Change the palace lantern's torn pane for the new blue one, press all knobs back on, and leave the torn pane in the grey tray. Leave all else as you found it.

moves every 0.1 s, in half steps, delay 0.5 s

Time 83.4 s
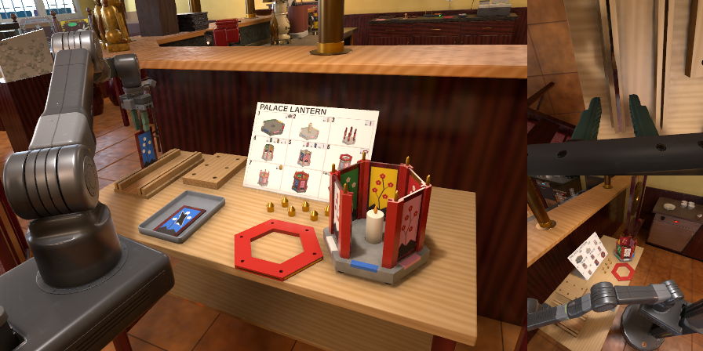C526 R381610581500600500589500455034e384527491

R501498497
hold
hold
hold
hold
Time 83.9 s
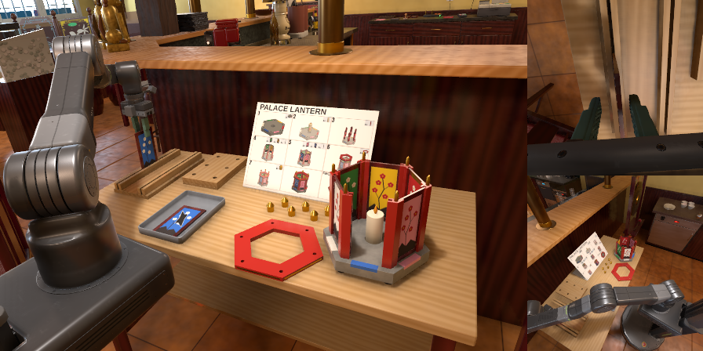C526 R380614581500600500589500454034e383529492

hold
hold
hold
hold
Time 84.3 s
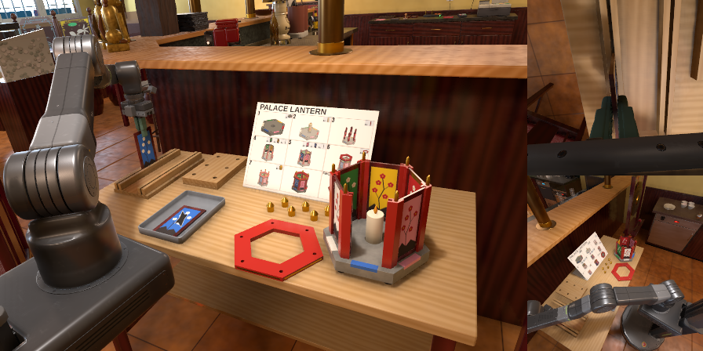C526 R380614581500600500589500454004e383529492

R500496496
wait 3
R501482497
R501462497
R504434494500504500500
R512420484500510500500
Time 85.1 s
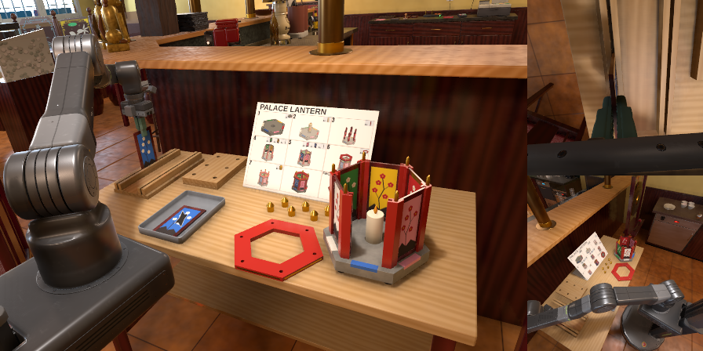C526 R380614581500600500589500454004e383529491

R535424465500514500500
R557444442500518500500
R571460429500520500500
R578470424500520500500
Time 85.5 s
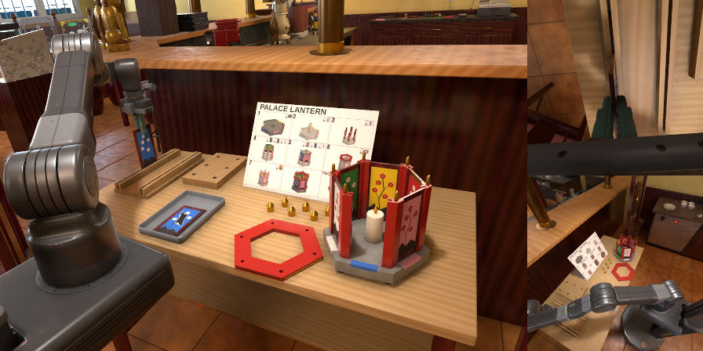C526 R380609580500600500589500454004e384525490

R579476423500520500500
R581476422499520498500
R581474422499520498500
R579474423500520500500
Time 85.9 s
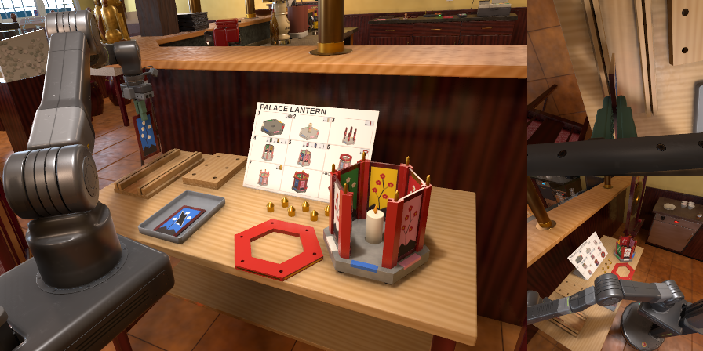C526 R387596574500600500584500446004e388512484

R579474423500520500500
R579474421498518501500
R580474420497518499500
R581474422499520498500
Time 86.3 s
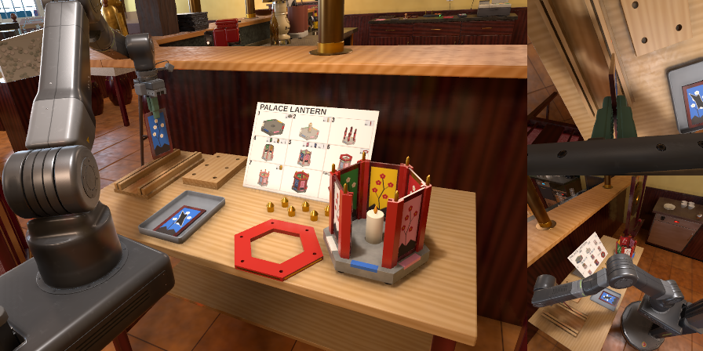C526 R404591558500600500575500434004e397495472

R581474422500520500500
R581474422500520500500
R581476422500520500500
R581476422499520498500
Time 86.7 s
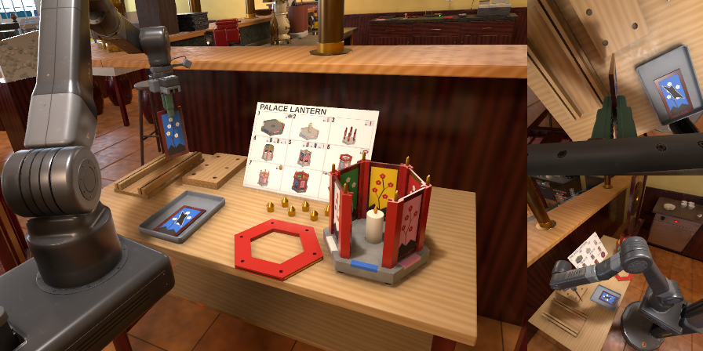C526 R421586542500600500565500424004e405484461

R581476422499518498500
R581474422500518500500
R580474420500520500500
R580474420497520499500
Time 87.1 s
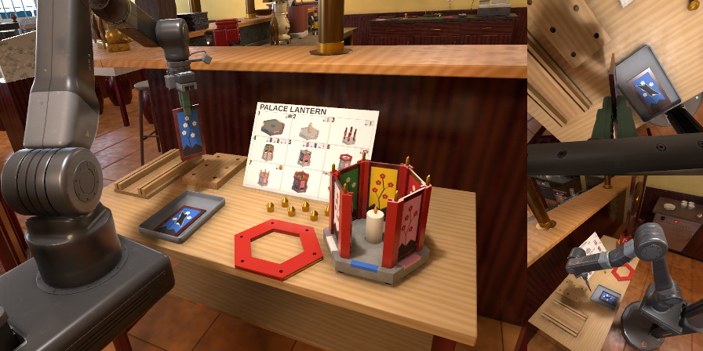C526 R439580525500600500553500415004e412476449

R579476421497520499500
R579476423500520500500
R579476423500518500500
R579476423499518498500
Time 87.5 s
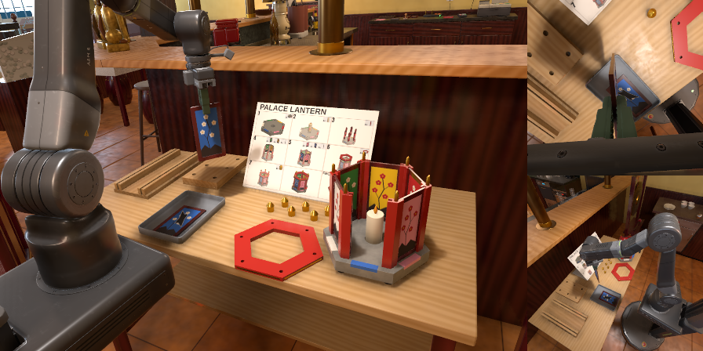C526 R458575507500600501538501408004e419470435

R578476424499520498500
R578476424499520498500
R579476421499520498500
R579476421499520498500
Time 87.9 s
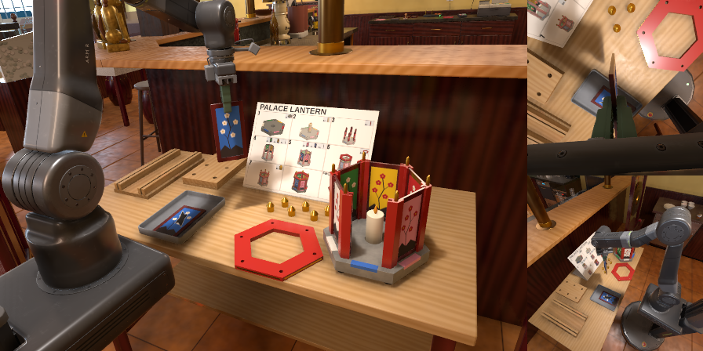C526 R473571492500600500526500403004e423468428

R579476423500520500500
R580476425498518501500
R580476425497518499500
R578476426499520498500
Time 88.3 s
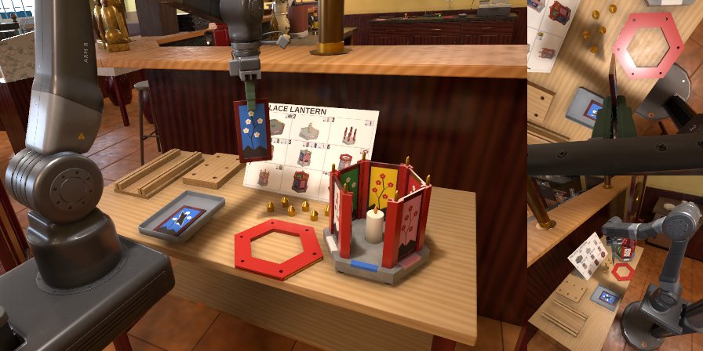C526 R491566476500600500512500401004e427466422

R578476424499520498500
R578476424500520500500
R578474424500520500500
R577476422499518498500
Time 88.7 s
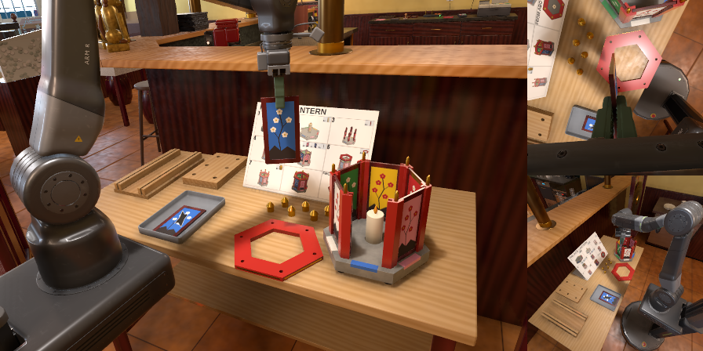C526 R510560457500600500495500400004e435467417

R577478422499518498500
R574486425499520498500
R562512437500522500500
R547540453500522500500
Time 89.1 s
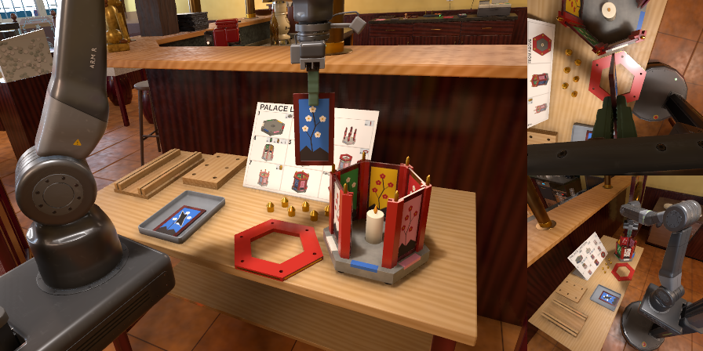C526 R526556443500600500482500402004e442469414

R524552476499516498500
R507548492499510498500
R497528499
hold
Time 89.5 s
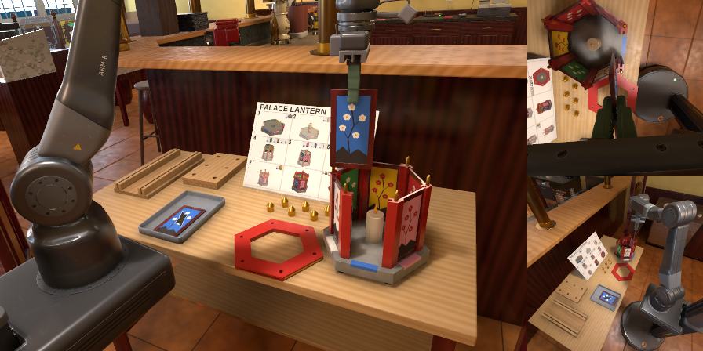C526 R545552425500600500466500406004e456475410

hold
hold
hold
R495498502
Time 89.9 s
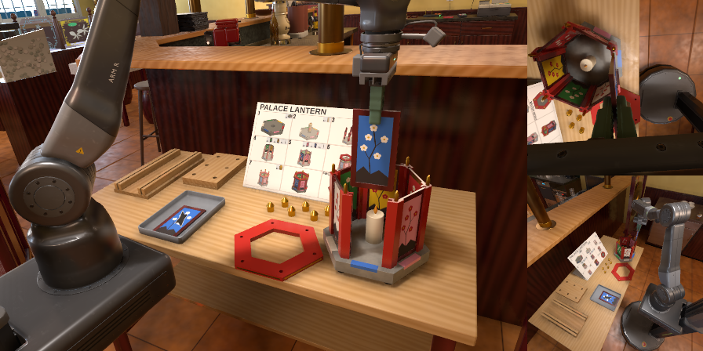C526 R550561420500600500457500410004e461477410

R493498503
hold
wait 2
R497504497
R498510496
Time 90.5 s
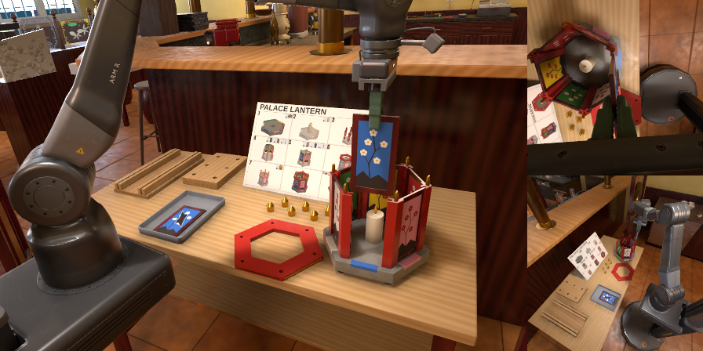C526 R549563420500600500456500410004e461477410

R499516498
R497516499
R497510499
hold
hold
